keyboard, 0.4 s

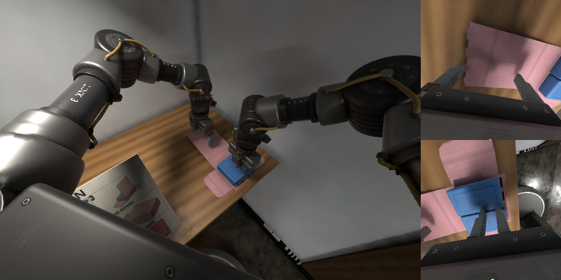R 118 582 343, 0 100 0, 63 0 -78, 22. L -37 588 513, 1 100 -1, 63 -1 -78, 110. Base. Head 20 50. Camera 633, 0 77 64, 100 0 0

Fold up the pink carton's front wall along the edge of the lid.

L> d11 r46 s14 i2 j1
